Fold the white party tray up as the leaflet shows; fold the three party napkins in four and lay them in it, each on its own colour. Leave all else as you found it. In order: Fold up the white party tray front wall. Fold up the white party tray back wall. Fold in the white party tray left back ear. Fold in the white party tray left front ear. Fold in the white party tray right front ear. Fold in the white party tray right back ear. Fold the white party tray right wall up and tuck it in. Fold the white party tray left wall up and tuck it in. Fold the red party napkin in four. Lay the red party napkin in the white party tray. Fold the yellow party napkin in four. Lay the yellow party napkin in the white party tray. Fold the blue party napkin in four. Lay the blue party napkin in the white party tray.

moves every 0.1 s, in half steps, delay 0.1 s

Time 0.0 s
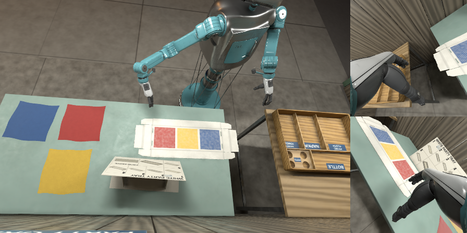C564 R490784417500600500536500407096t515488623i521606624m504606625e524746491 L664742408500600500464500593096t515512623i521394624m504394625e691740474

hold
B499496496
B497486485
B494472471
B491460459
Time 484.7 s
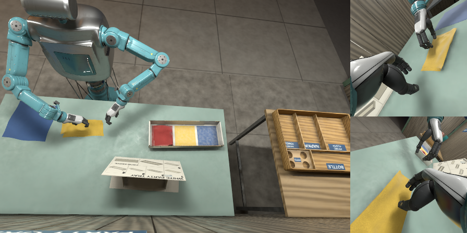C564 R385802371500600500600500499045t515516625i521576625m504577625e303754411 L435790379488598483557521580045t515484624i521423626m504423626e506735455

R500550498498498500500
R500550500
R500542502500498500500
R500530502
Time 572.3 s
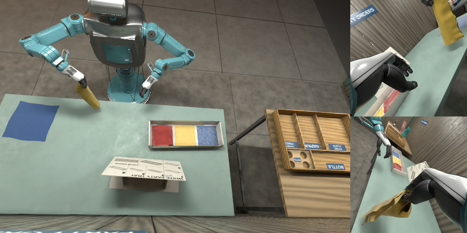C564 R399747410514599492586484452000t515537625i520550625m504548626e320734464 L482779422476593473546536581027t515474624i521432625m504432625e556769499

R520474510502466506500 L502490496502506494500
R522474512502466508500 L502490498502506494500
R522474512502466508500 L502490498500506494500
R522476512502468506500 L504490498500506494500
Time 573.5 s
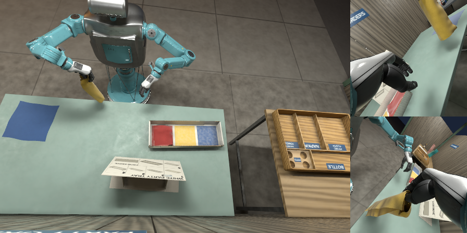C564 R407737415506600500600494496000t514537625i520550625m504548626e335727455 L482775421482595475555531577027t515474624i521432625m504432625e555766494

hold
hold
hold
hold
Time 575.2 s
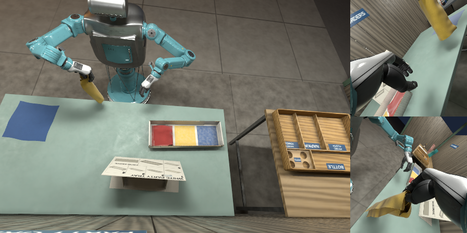C564 R407737415507600500600493496000t514537625i520550625m504548626e335727455 L482775421482595475555531577027t515474624i521432625m504432625e555766494

hold
hold
hold
hold
hold
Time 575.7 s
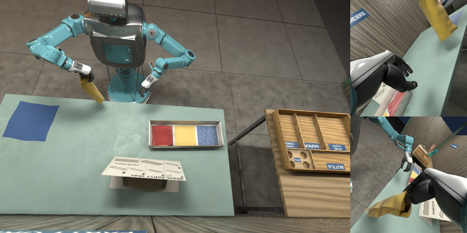C564 R407737415507600500600493496000t515537625i520550625m504548626e335727455 L482775421482595475555531577027t515474624i521432625m504432625e555766494

hold
hold
hold
B501501500
B503506500
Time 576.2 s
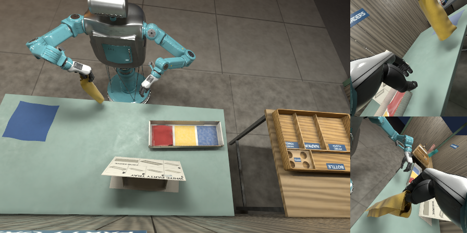C564 R407737415507600500600493496000t514537625i520550625m504548626e335727455 L482775421482595475555531577027t515474624i521432625m504432625e555766494

B505514500
B507522500
B510528500
B513534500
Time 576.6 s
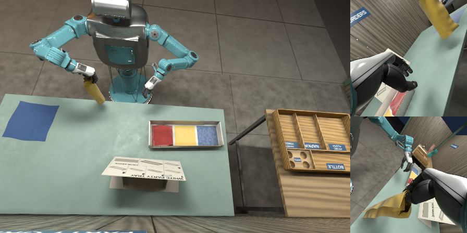C564 R414737413507600500600493496000t514537625i520550625m504548626e341727453 L489775418482595475555531577027t515474624i521432625m504432625e561766492

B515540500
B517546500
B518551501
B520555501
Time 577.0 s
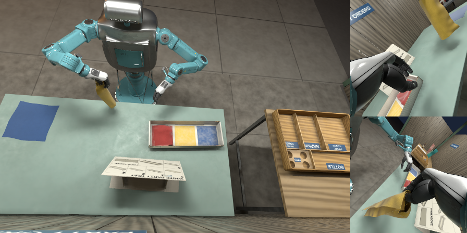C564 R432737406507600500600493496000t514537625i520550625m504548626e358727446 L508775411482595475555531577027t515474624i521432625m504432625e578766486

B521558500
B523561500
B523564500
B524566500
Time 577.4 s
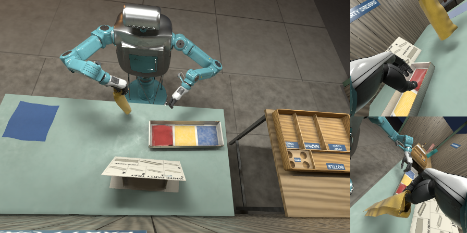C564 R458737396507600500600493496000t514537625i520550625m504548626e383727437 L534775402482595475555531577027t515474624i521432625m504432625e603766476

B524567500
B525567500
B524567500
B524565501
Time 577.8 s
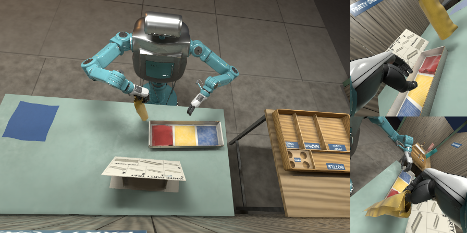C564 R487737385507600500600493496000t514537625i520550625m504548626e412727426 L563775391482595475555531577027t515474624i521432625m504432625e632766466

B523563501
B522560500
B521557500
B519553500
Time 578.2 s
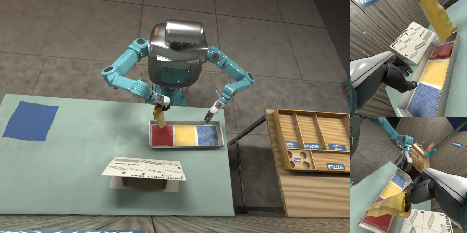C564 R515737375506600500600494496000t514537625i520550625m504548626e440727415 L590775381482595475555531577027t515474624i521432625m504432625e660766455

B518549500
B516543500
B514537500
B511531500
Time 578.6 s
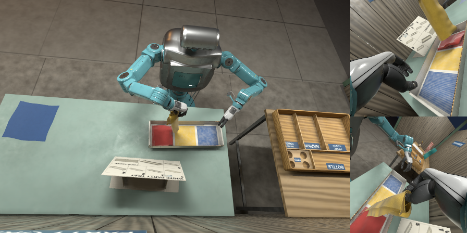C564 R536737367506600500600494496000t514537625i520550625m504548626e462727407 L611775373482595475555531577027t515474624i521432625m504432625e681766447

B509525500
B506519501
B504511500
B502504500
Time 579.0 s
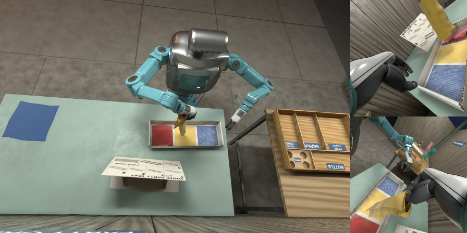C564 R546737363506600500600494496000t514537625i520550625m504548626e473727403 L621775369482595475555531578027t515474624i521432625m504432625e693766443

hold
hold
hold
hold
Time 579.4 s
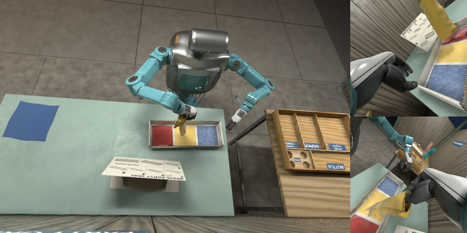C564 R546737363507600500600493496000t514537625i520550625m504548626e474727402 L621775369482595475555531577027t515474624i521432625m504432625e694766443

hold
hold
hold
hold
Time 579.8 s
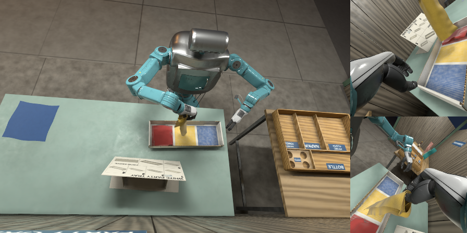C564 R546737363507600500600493496000t514537625i520550625m504548626e474727402 L621775369482595475555531577027t515474624i521432625m504432625e694766443

hold
hold
hold
hold
